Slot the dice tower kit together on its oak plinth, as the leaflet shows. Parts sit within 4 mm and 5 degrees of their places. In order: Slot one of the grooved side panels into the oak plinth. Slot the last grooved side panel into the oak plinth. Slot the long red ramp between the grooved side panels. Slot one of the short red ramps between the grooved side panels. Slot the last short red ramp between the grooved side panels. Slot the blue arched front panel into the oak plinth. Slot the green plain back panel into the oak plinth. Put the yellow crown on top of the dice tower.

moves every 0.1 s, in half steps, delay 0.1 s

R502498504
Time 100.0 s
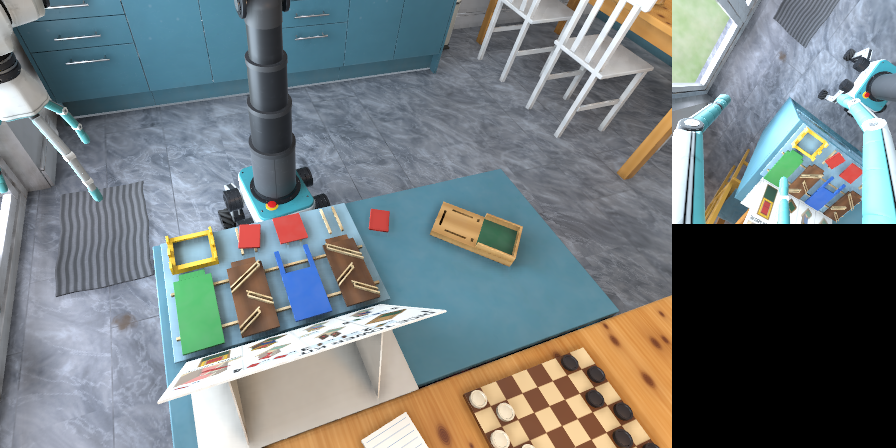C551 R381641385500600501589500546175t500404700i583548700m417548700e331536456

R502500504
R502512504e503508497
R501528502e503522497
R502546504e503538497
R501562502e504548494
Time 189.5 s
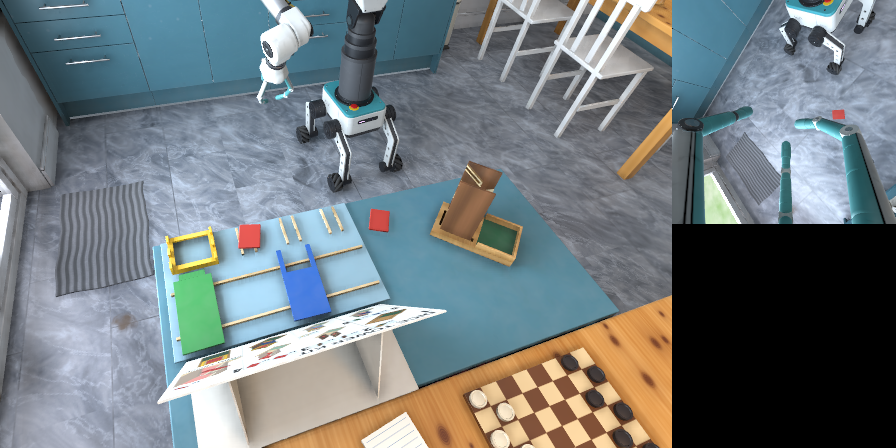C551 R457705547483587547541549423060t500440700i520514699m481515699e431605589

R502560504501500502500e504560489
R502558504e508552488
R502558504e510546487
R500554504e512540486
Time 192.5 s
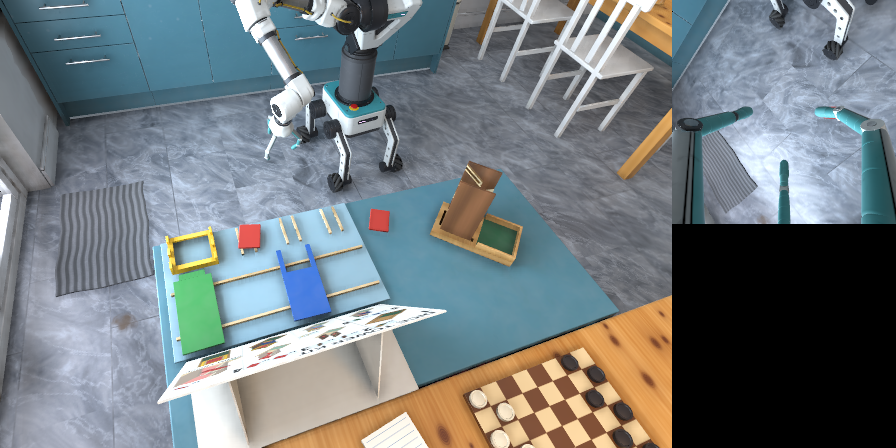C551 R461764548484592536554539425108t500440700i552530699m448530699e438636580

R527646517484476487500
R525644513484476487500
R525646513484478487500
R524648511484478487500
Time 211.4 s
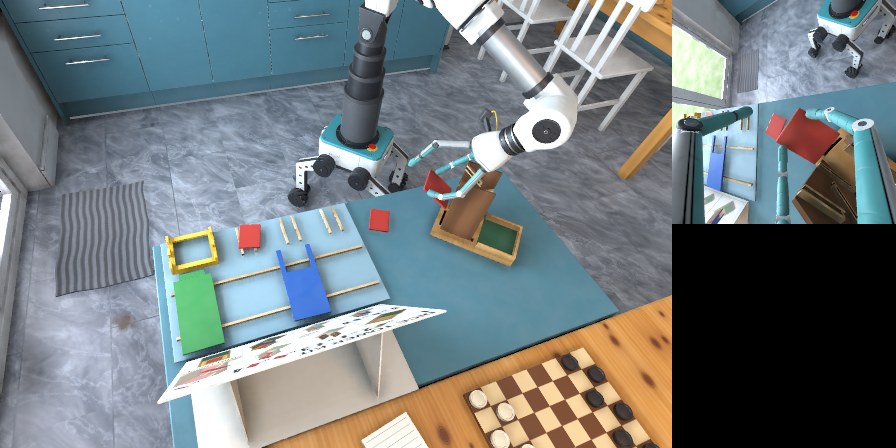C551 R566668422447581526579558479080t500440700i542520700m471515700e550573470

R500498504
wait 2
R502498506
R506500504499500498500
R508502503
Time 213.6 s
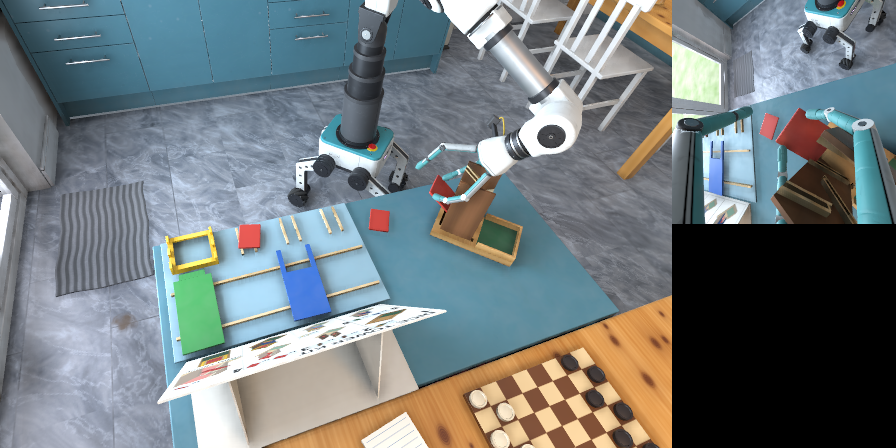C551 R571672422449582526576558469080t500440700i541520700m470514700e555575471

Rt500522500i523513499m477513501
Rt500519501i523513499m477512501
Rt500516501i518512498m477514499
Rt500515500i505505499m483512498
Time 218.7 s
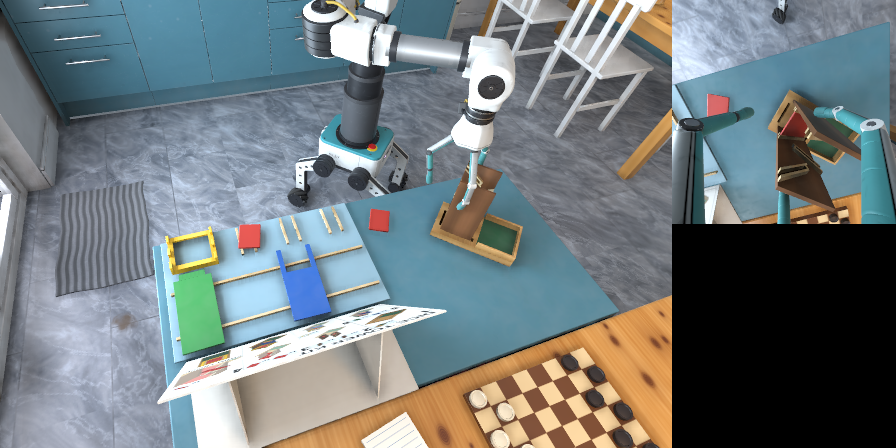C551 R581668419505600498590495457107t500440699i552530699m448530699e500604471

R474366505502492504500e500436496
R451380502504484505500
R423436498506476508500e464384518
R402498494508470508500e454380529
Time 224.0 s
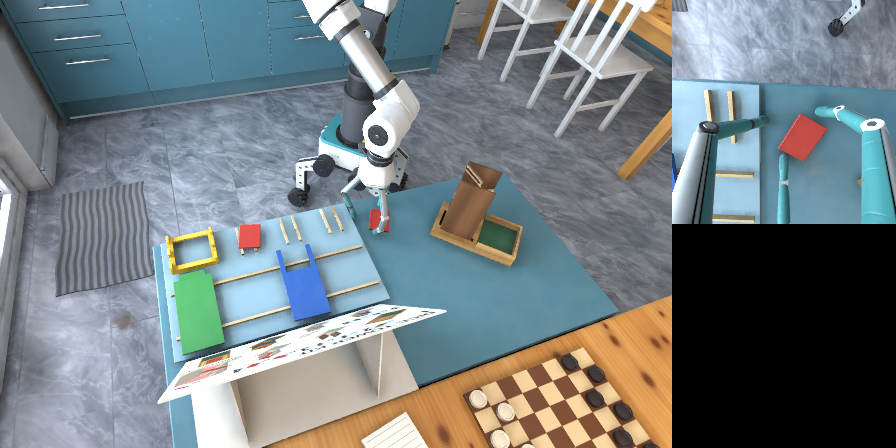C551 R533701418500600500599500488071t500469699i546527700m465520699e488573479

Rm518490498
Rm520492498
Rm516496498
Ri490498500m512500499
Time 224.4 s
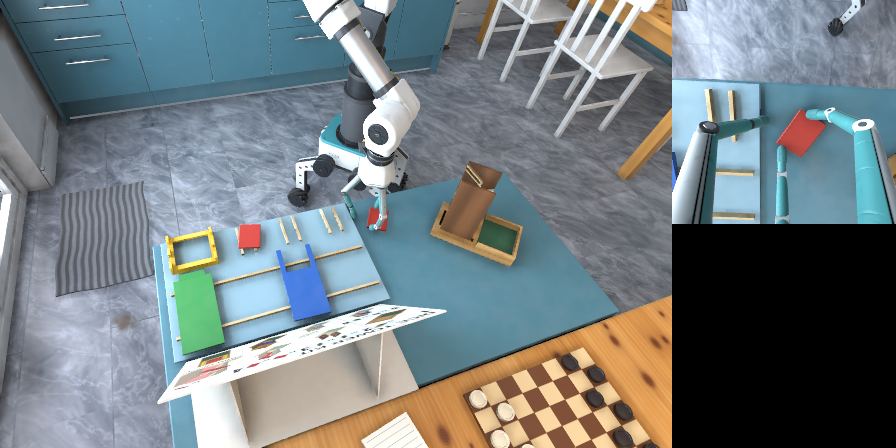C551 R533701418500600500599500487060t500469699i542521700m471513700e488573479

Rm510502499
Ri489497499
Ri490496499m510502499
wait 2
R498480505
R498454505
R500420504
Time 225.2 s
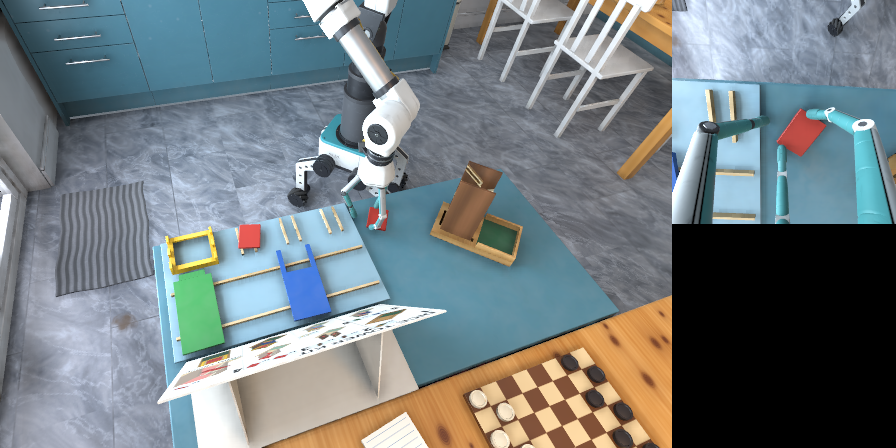C551 R532701418500600500599500487061t500469699i542521700m471514700e488573479

R500394504
R501374506
R500360504
R502352506
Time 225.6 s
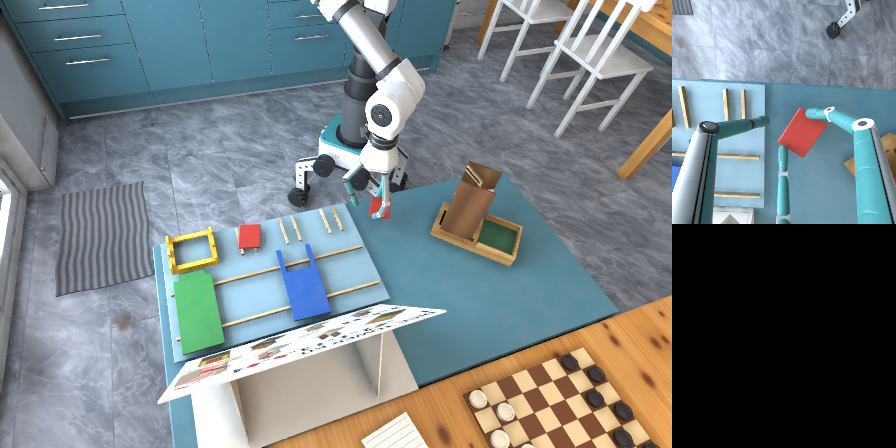C551 R532685418500600500599500487061t500469699i542520700m471516700e485564484

R502348504
R503350501
R501358502
R500378500
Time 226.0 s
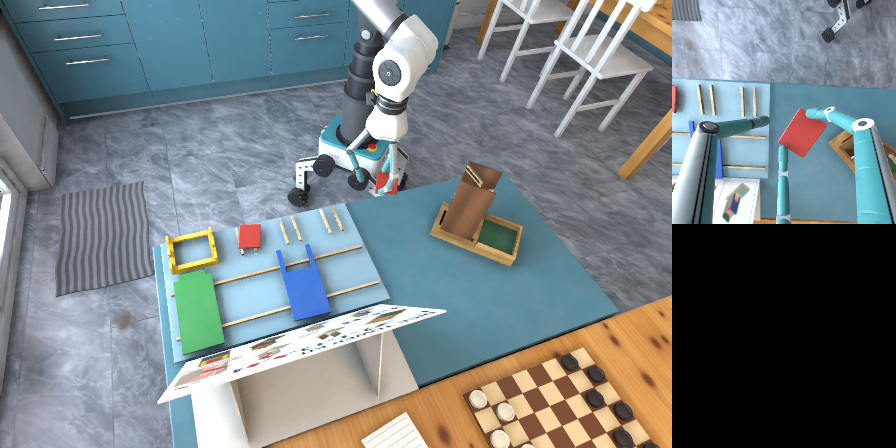C551 R533662418500600500599500488061t500469699i542520700m471516700e481556490

R497402499
R498436501
hold
hold
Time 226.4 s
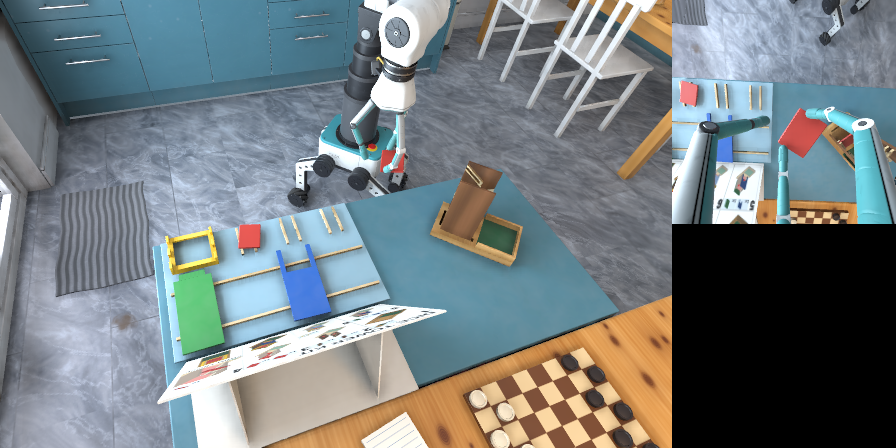C551 R533648418500600500599500488061t500469699i542520700m471516700e481554492

hold
hold
hold
B501500501
B508498502
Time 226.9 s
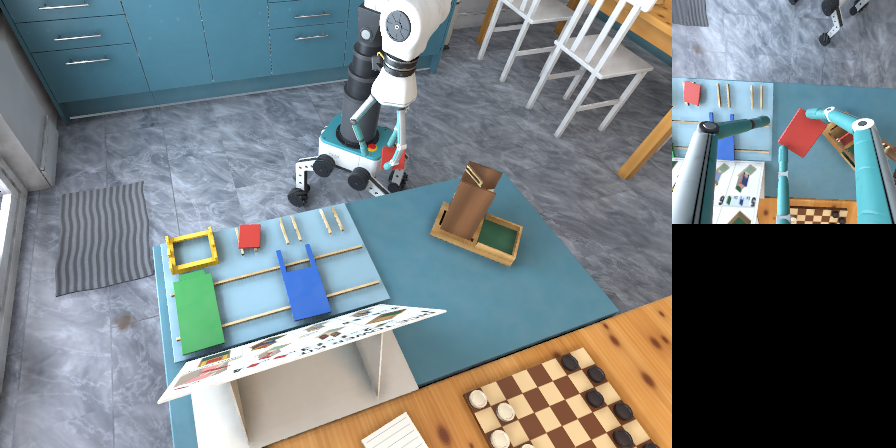C551 R533647418500600500599500488061t500469699i542520700m471516700e481553492

B520493504
B533488506
B545484508
B553481510
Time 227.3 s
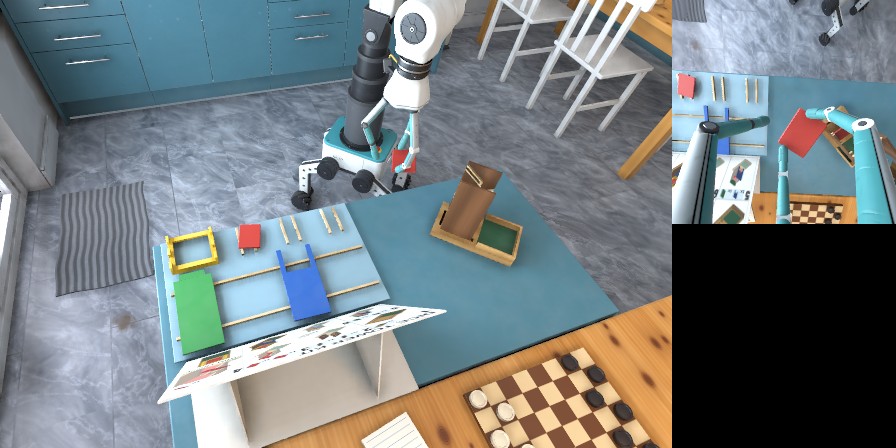C551 R543647411500600500599500489061t500469699i542520700m471516700e493554482

B558479511
B558480511
B554482510
B545485509
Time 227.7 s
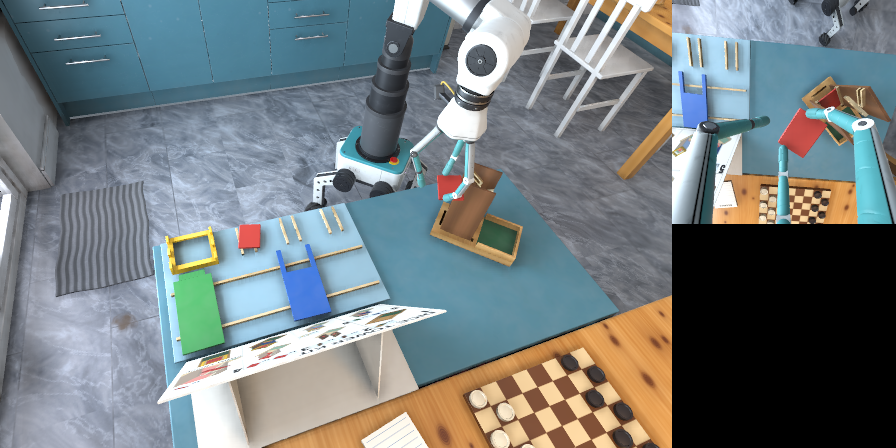C551 R568648393500600501600500492061t500469699i542520700m471516700e515554463

B534488507
B521493504
hold
hold
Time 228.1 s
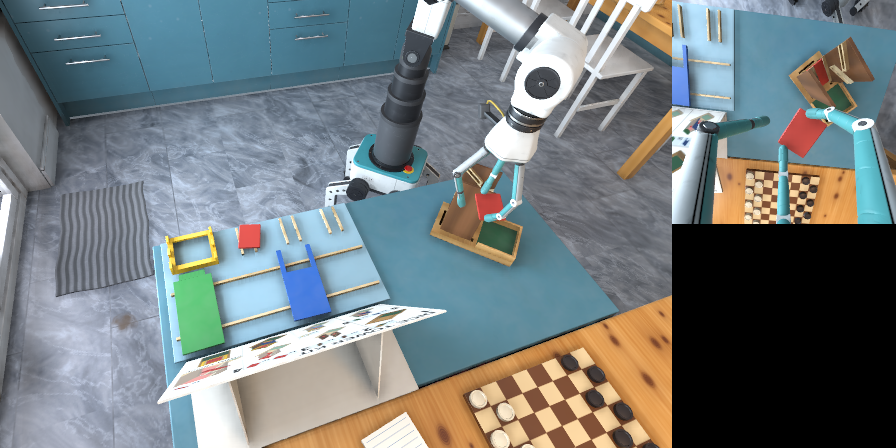C551 R581647384499600501600501494061t500469699i542520700m471516700e524553456

hold
hold
hold
hold
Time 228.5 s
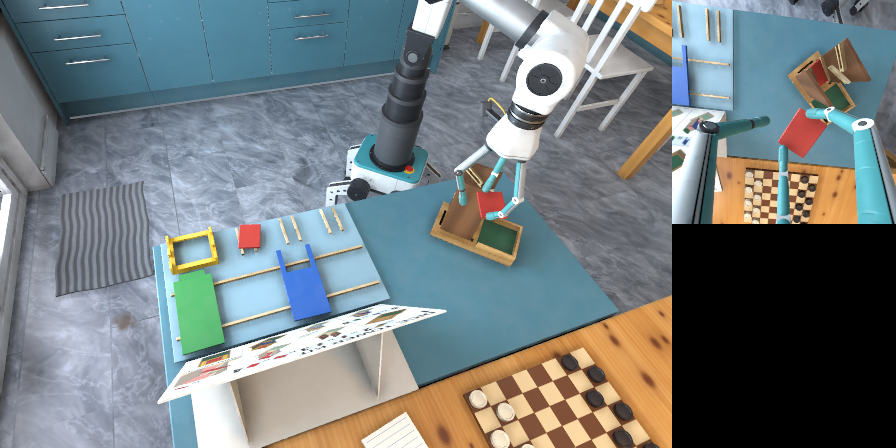C551 R581647385500600500600500494061t500469699i542520700m471516700e524553456

hold
hold
hold
R496492515501502508500
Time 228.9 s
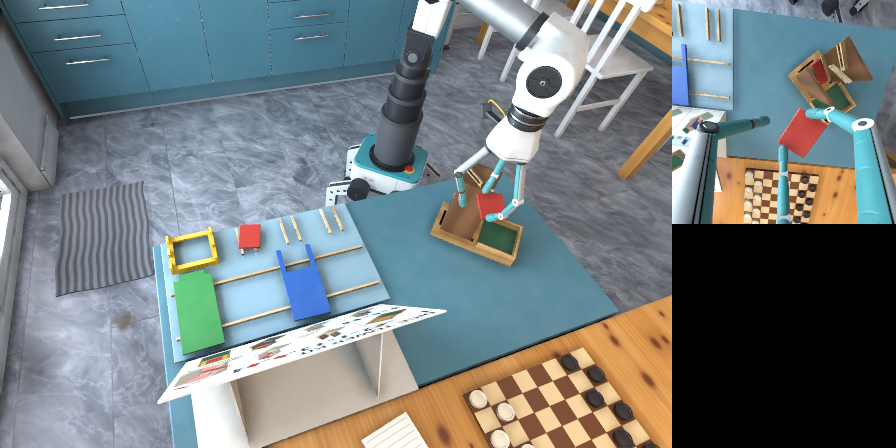C551 R581647385500600500600500494061t500469699i542520700m471516700e524554456

R493488529505506517500
R490482548507510527500
R490478563509512537500
R486472580512514547500
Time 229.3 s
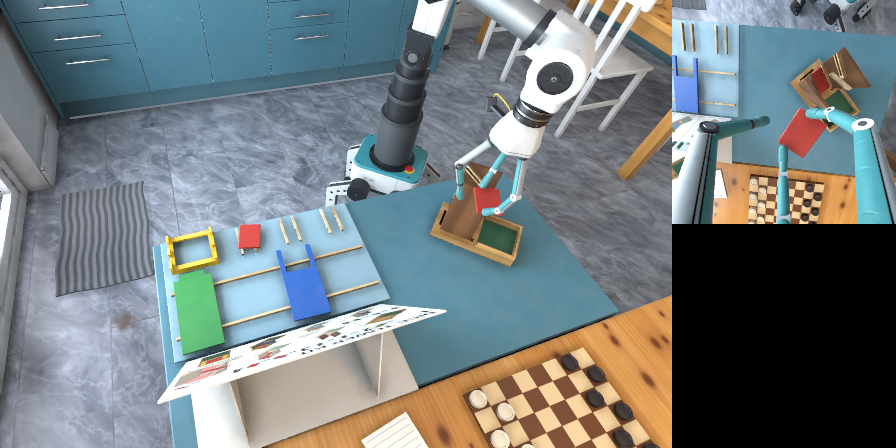C551 R579645390488599504599512490061t500469699i542520700m471516700e527551455

R484468594515518555500
R482468599517520560500
R478472601518520562500e577482476
R478480596517520560500e586482476
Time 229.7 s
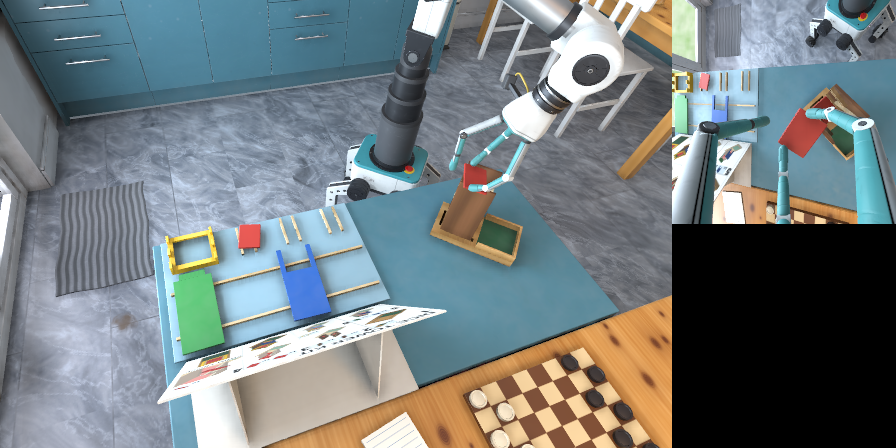C551 R575640405460591515589542483061t500469699i542520700m471516700e536547453

R481490589516518558500e599474482
R489514575514516548500e599488477
R498538557512512538500e597500473
R510550533508508523500e587512474
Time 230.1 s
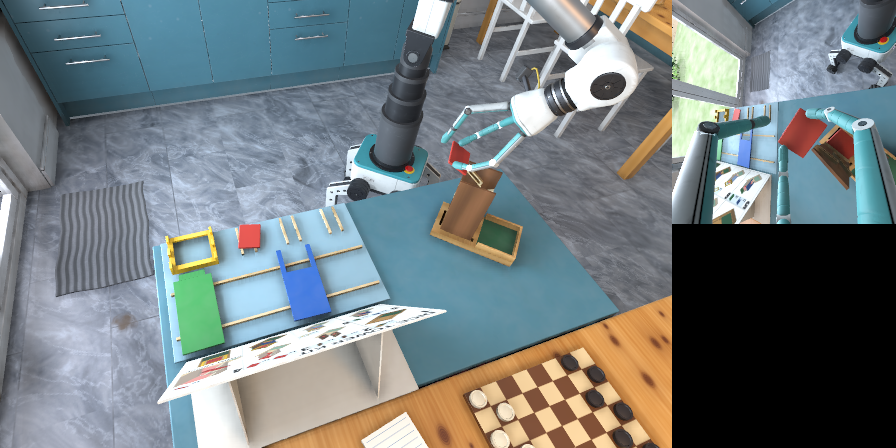C551 R572640418439575525572566480061t500469699i542520700m471516700e551543451

R516548513e567520473
R515534500
hold
hold
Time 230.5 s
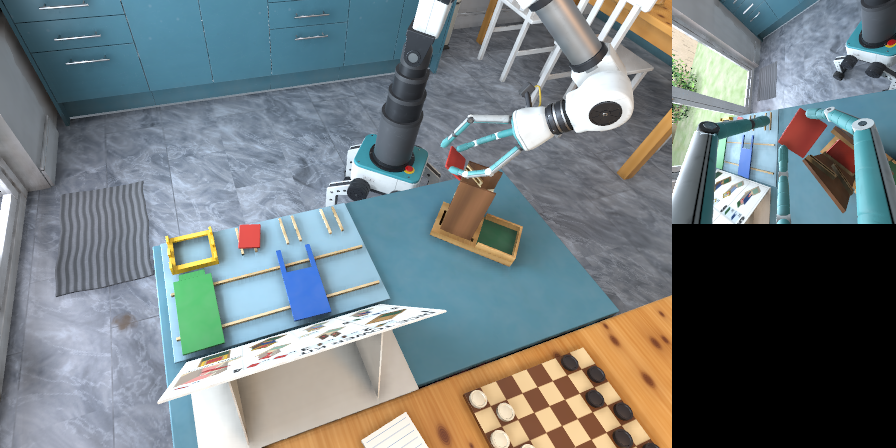C551 R574647419435571528568570480061t500469699i542520700m471516700e559544448

hold
hold
hold
hold
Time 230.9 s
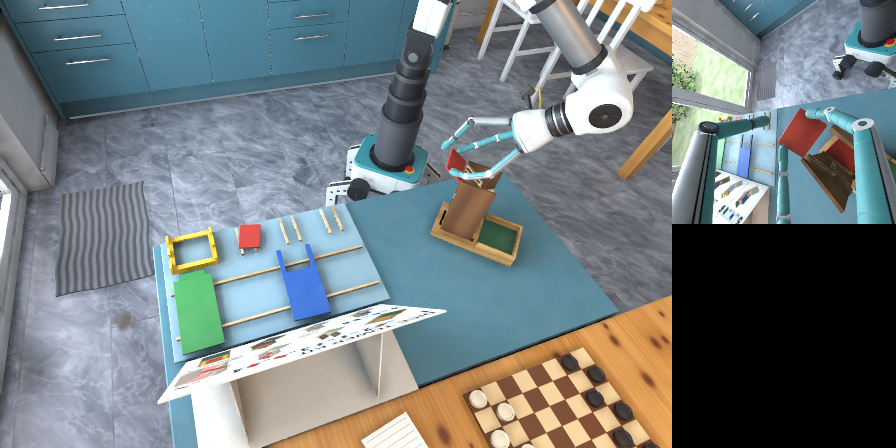C551 R574647419436571528569570480061t500469699i542520700m471516700e559545448

hold
R497498503
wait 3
R497498508498500496500
R497498512498500494500
R500500511497500493500
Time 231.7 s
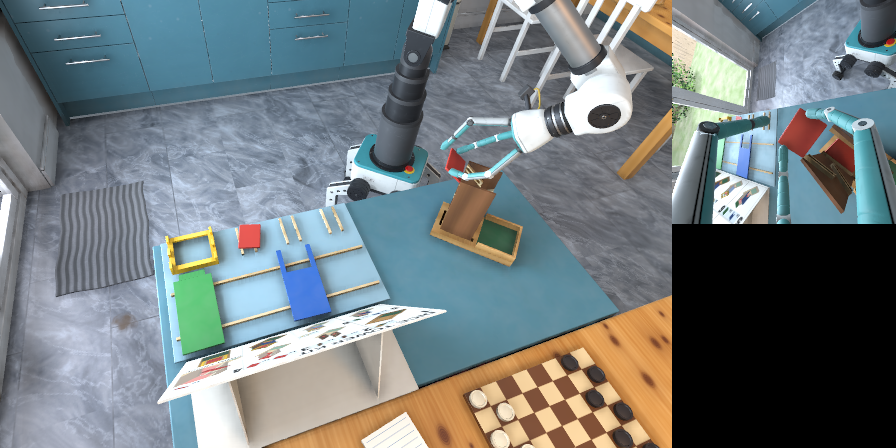C551 R574647419436572528569569480061t500469699i542520700m471516700e558544448

R502502506
R503504501
R503502497
R499500494
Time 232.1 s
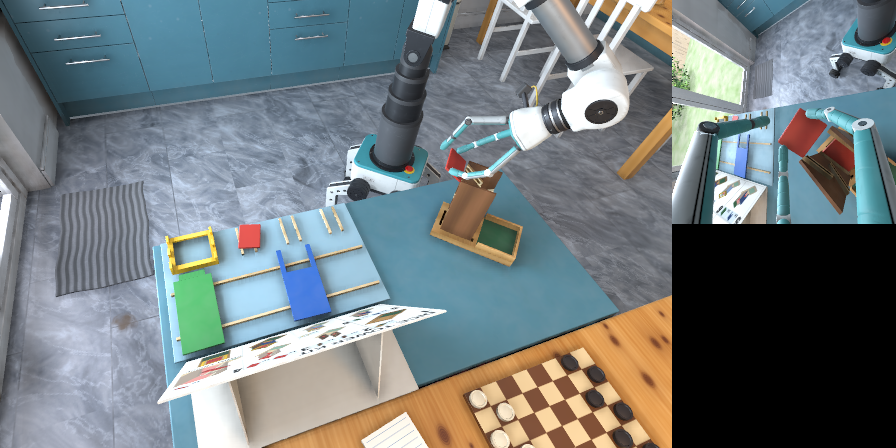C551 R574648420438574527571567479061t500469699i542520700m471516700e557544449

R499498494
R501500497496504502500
R505500502494508502500
R507502506493512503500
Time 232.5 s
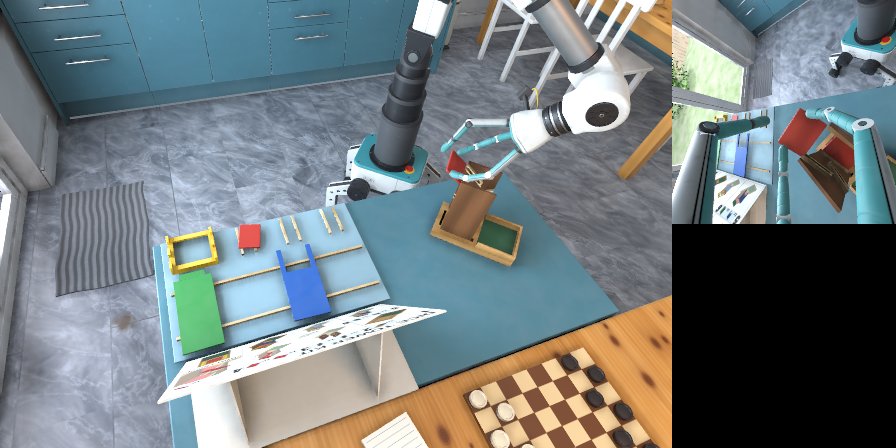C551 R574649419438574527571567478061t500469699i542520700m471516700e558545448

R508502508493512503500
R509504507493510503500
R509504507
R509504505496504502500
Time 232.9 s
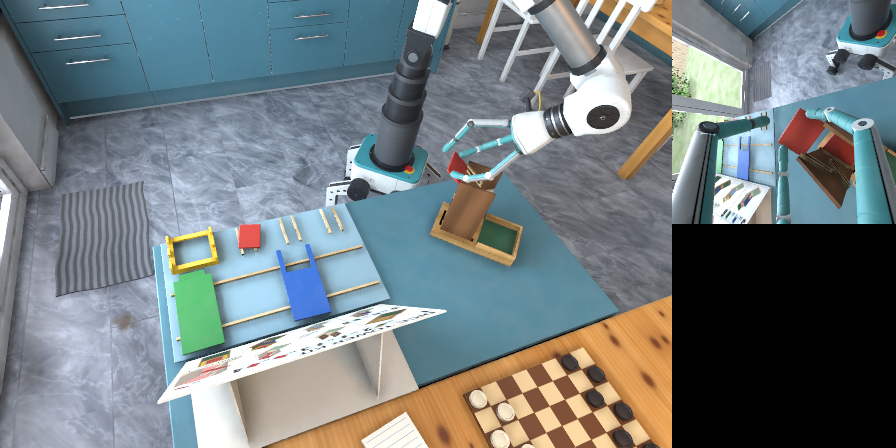C551 R576649419438574528568568471061t500469699i542520700m471516700e559545447

hold
R502500504
hold
hold
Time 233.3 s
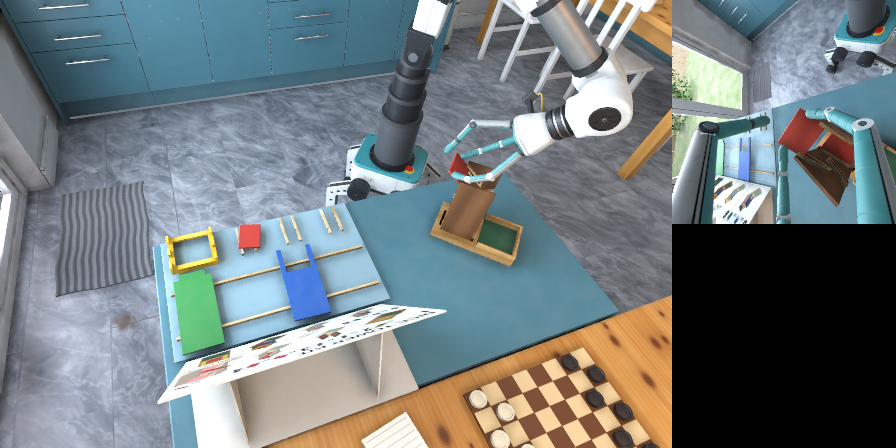C551 R577650419438573528567568470061t500469699i542520700m471516700e560545447

Rt500513501i521512499m479512501
Ri523513499m477513501
Rt500514500i523513498m476512501
Ri512509498m477513497
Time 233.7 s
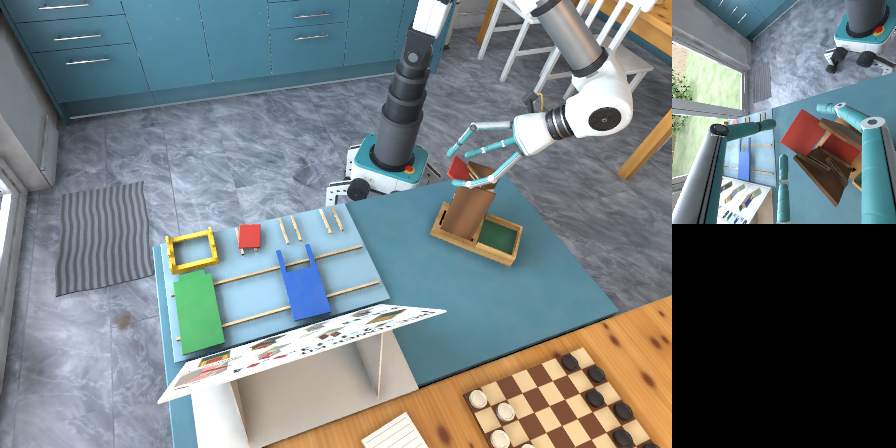C551 R577650420438574528567568470085t500483700i564533699m449528702e560545447

Rt500504499i502505500m485510497
Ri498502501m492506498
Rm500501500
hold
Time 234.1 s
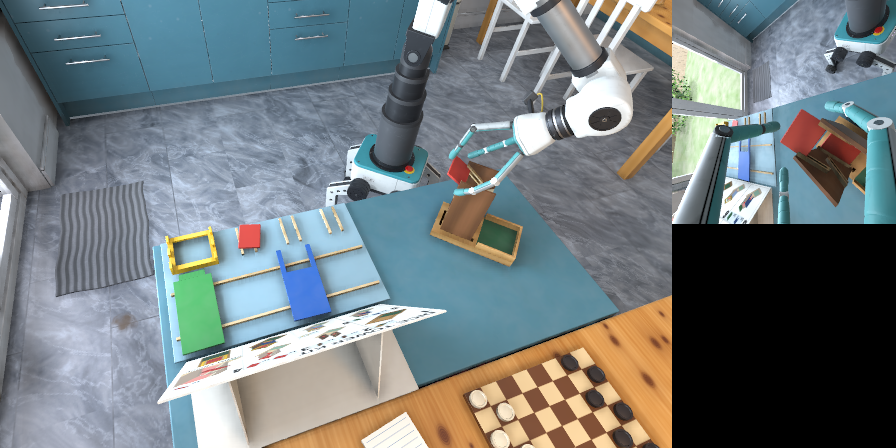C551 R577650420438574528567568470096t500487699i565537699m436537699e560545447

Ri499500500
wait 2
R496502506496502491500
R493506509492502482500
R489510516486504473500
R488512518484504468500
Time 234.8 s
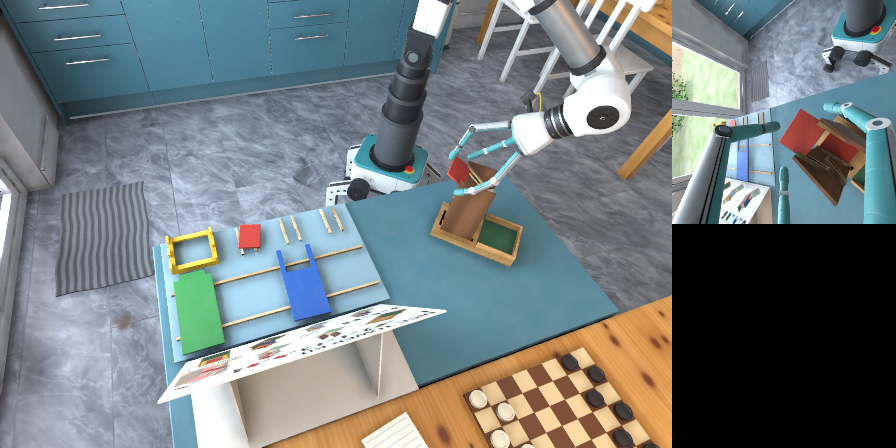C551 R577651420442577527570564468095t500487699i564537699m436537700e555543449

R492514517484502468500
R494514511487502471500
R502512506490500476500
R509508501492500482500
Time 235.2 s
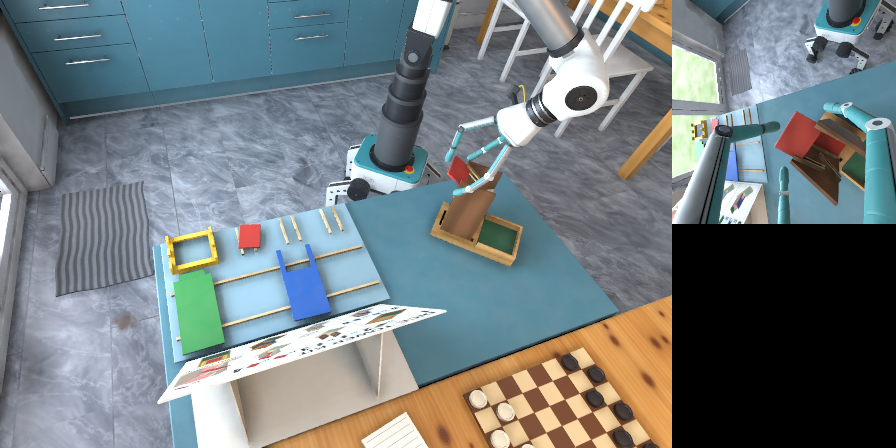C551 R576654421456587521579549462095t500487699i564537699m436537700e546540454

R515506496494500485500
R519504494495500489500
R522506491e505512491
R522508491498500494500
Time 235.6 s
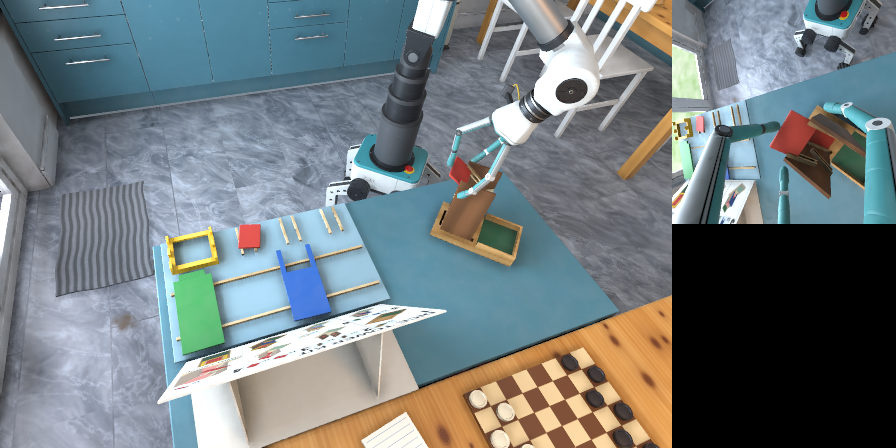C551 R579656420463591518582541461095t500487699i564537699m436537700e544540455

R518506492
hold
hold
hold
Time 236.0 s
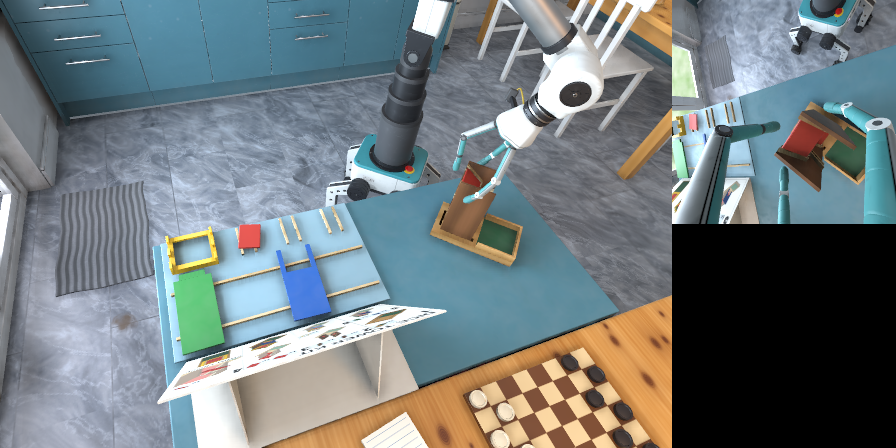C551 R582657419465592518583540461095t500487699i564537699m436537700e545541454

R501498502
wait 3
R493476505t500464500i479488500m521488500
R491454508t500458500i484490500m516491500
R491422508t500463500i493496500m506496500
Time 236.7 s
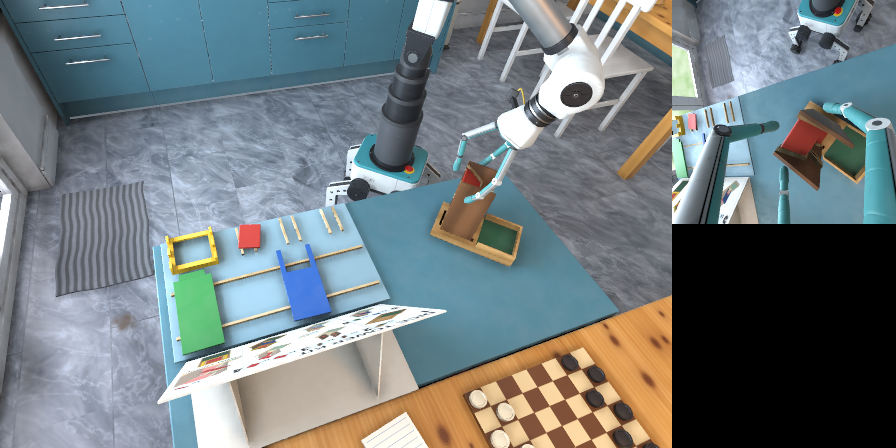C551 R582656419465592517583539461092t500464700i552530700m448530700e545540455

R490402507t500485500m496502500
R477402488503500492500
R456422469510500483500
R419464443515500470500e429526511
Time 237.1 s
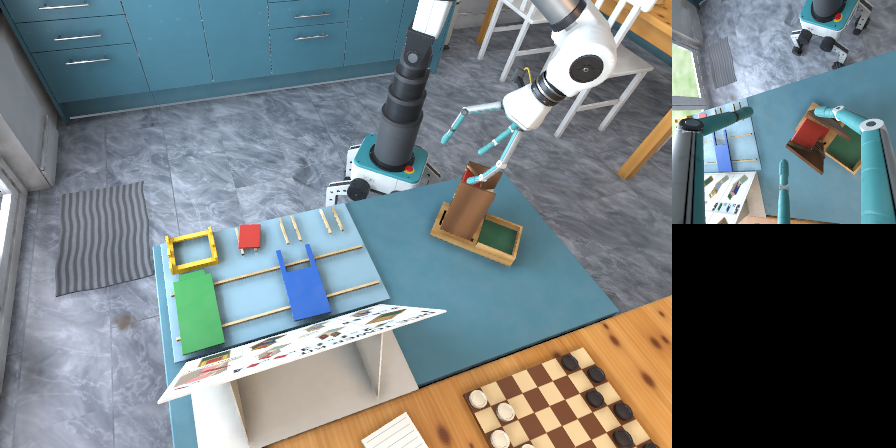C551 R580643418466593518584538461107t500440700i552530700m448530700e539535461

R388504426518498462500e416550501
R363536420516496456500e412562499
R350552421510494457500e415568500
R347556427502492460500e423566503
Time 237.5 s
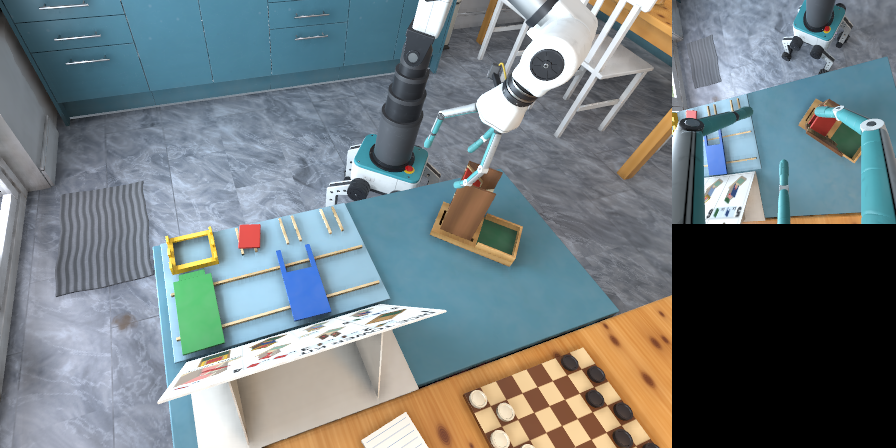C551 R565643408486595526590523464107t500440700i552530700m448530700e526542462

R346556436497492462500e430566504
R344554445493490468500
R343552454488490472500
R341552464484488478500
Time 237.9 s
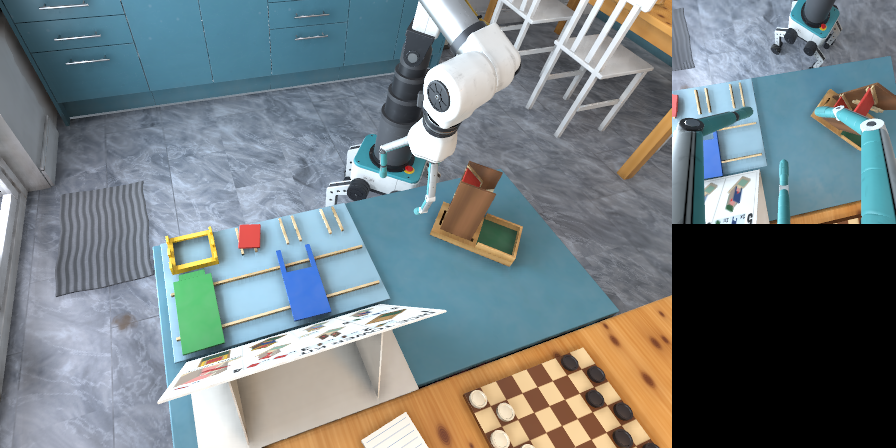C551 R542652397505597526595504468107t500440700i552530700m448530700e515551464

R338550474481488482500
R337546485481486486500
R335542495480484489500e450548521
R336542503480484493500
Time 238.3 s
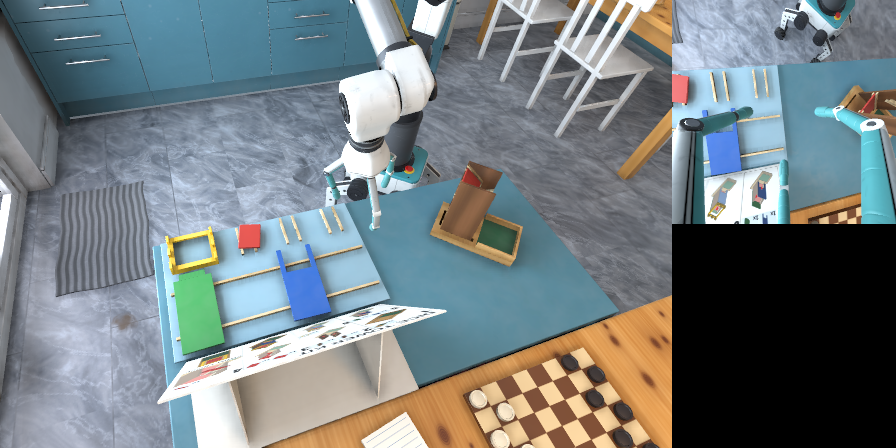C551 R521659392513597519596492474107t500440700i552530700m448530700e507557468

R337544507480482498500
R341548510479482502500
R345548514481480506500
R345548519482478510500e468556516
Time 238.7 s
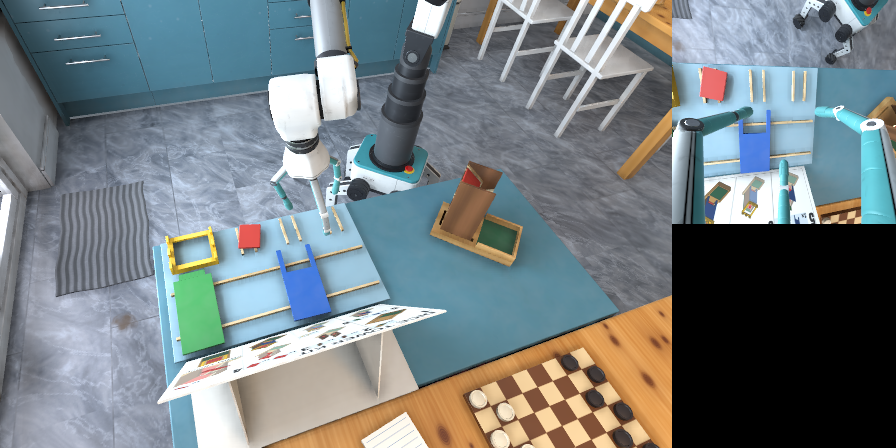C551 R493668392515599508598487485107t500440700i552530700m448530700e498565474

R346548522483476512500e472556512
R345548525483474516500e474556511
R352550526484474518500e473560509
R369558524486476519500e480564504
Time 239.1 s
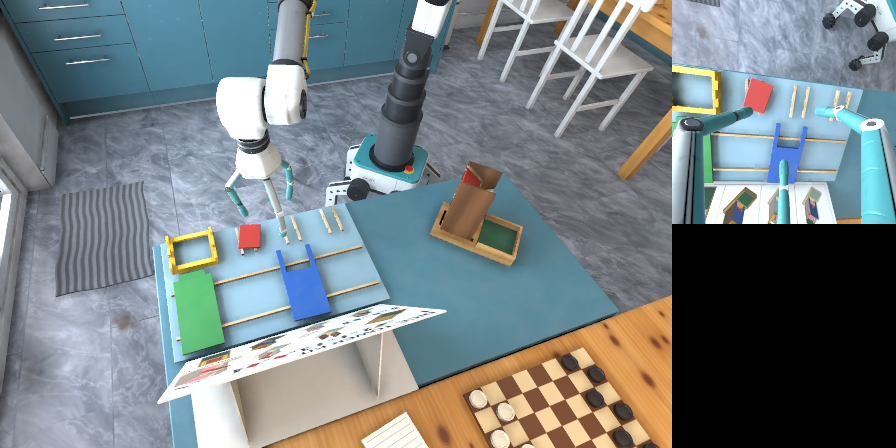C551 R472675394510599502599490497107t500440700i552530700m448530700e494570477

R392564522490480517500e485566496
R429570513494486511500e496568485
R462568508497492508500
R488550503
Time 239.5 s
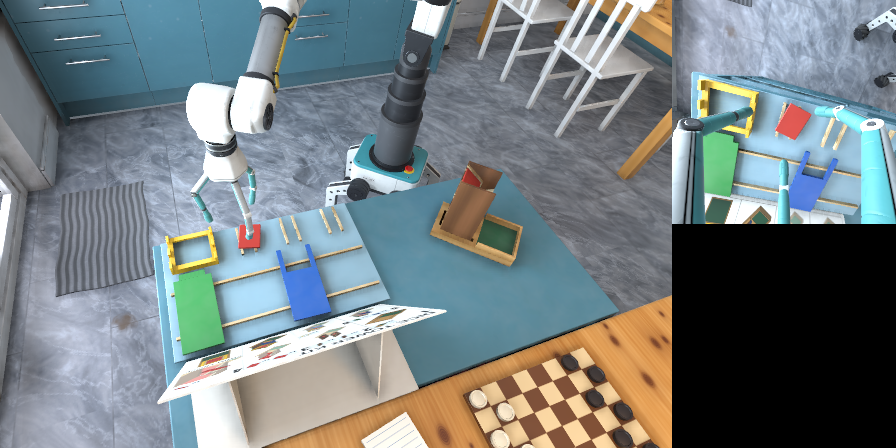C551 R452686397502600496600499509107t500440700i552530700m448530700e490580478

hold
hold
hold
hold
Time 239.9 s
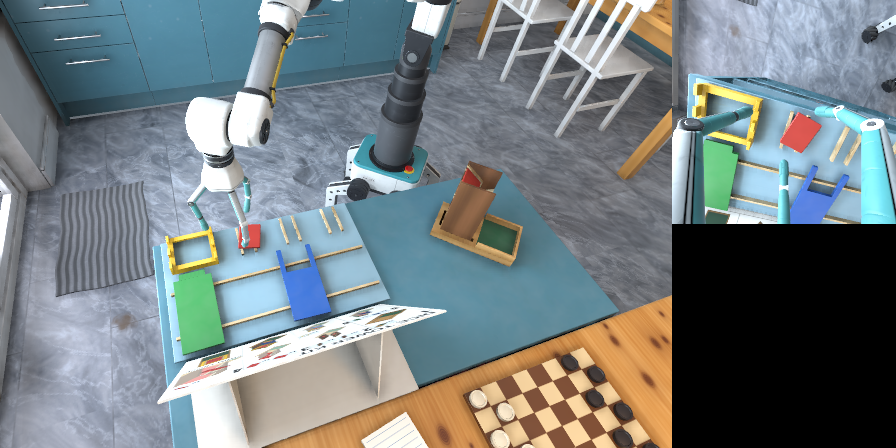C551 R450691397500600496599500510107t500440700i552530700m448530700e490582478

hold
Rt500524500
hold
Rt500522499
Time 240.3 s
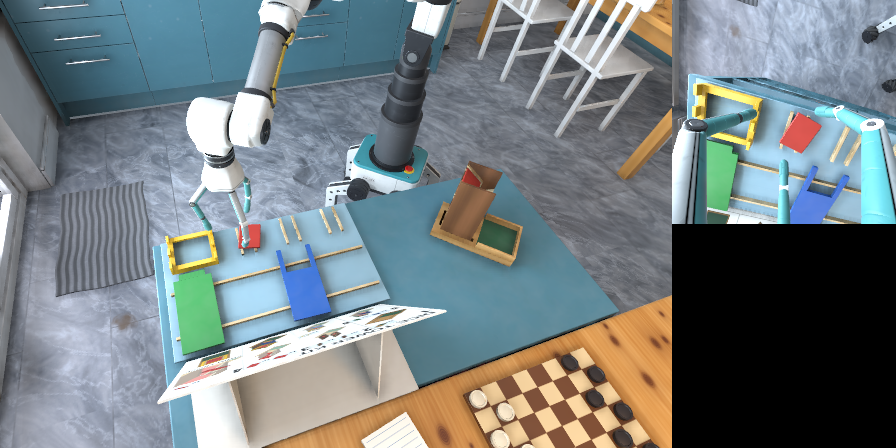C551 R450691397500600496599500510094t500460700i552530700m448530700e490582478

hold
hold
hold
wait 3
R504508498
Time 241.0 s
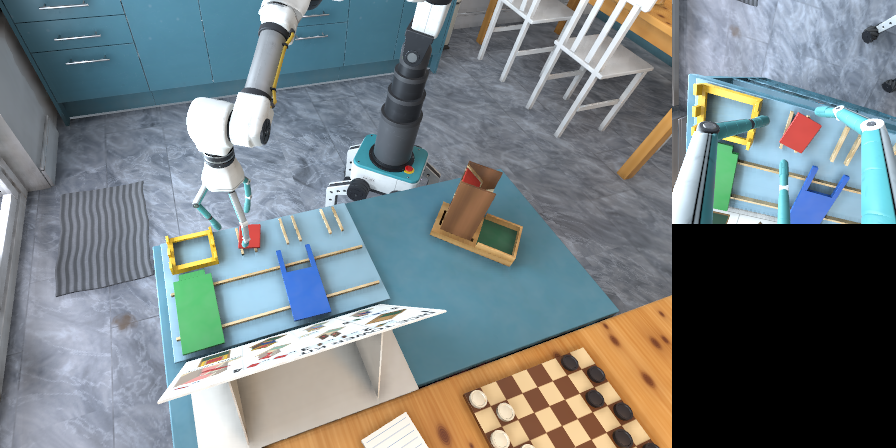C551 R450691397500600496599500510088t500468699i552530700m448530700e490582478

R504518494
R504526494
R504528494
R503526497
